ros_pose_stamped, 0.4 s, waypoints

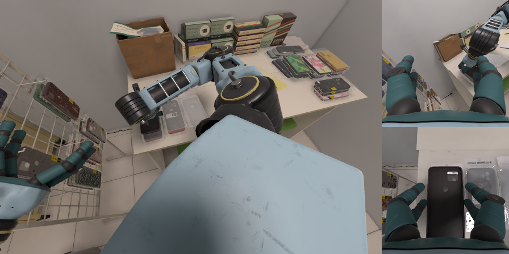R 414 -265 73, 41 -40 -82, -70 -71 0, 74, tips 19 -45 131, 19 44 131, -19 46 131, -19 -46 131. L 392 -18 277, 40 -92 -7, -86 -34 -39, 112, tips 19 66 131, 19 -66 131, -19 -66 131, -19 66 131. Camera 86 -59 540, 25 -44 -86, -87 -50 0
right_pose: {position: {x: 0.4141, y: -0.2653, z: 0.0729}, orientation: {x: 0.883, y: -0.360, z: 0.279, w: 0.115}}
right_gripper: {position: 0.0735}
right_thumb: {thumb_x: 0.0186, thumb_y: -0.0455, thumb_z: 0.1313}
right_index: {index_x: 0.0186, index_y: 0.0442, index_z: 0.1311}
right_middle: {middle_x: -0.0186, middle_y: 0.0459, middle_z: 0.1310}
right_ring: {ring_x: -0.0186, ring_y: -0.0459, ring_z: 0.1310}
left_pose: {position: {x: 0.3924, y: -0.0184, z: 0.2773}, orientation: {x: 0.520, y: -0.515, z: 0.632, w: 0.254}}
left_gripper: {position: 0.1117}
left_thumb: {thumb_x: 0.0186, thumb_y: 0.0661, thumb_z: 0.1310}
left_index: {index_x: 0.0186, index_y: -0.0662, index_z: 0.1310}
left_middle: {middle_x: -0.0186, middle_y: -0.0662, middle_z: 0.1310}
left_ring: {ring_x: -0.0186, ring_y: 0.0662, ring_z: 0.1310}

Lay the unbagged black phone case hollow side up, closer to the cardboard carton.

right_pose: {position: {x: 0.4286, y: -0.4115, z: 0.0732}, orientation: {x: 0.883, y: -0.360, z: 0.279, w: 0.115}}
right_gripper: {position: 0.0734}
right_thumb: {thumb_x: 0.0186, thumb_y: -0.0457, thumb_z: 0.1313}
right_index: {index_x: 0.0186, index_y: 0.0436, index_z: 0.1311}
right_middle: {middle_x: -0.0186, middle_y: 0.0436, middle_z: 0.1311}
right_ring: {ring_x: -0.0186, ring_y: -0.0436, ring_z: 0.1311}
left_pose: {position: {x: 0.3923, y: -0.0186, z: 0.2774}, orientation: {x: 0.520, y: -0.515, z: 0.632, w: 0.254}}
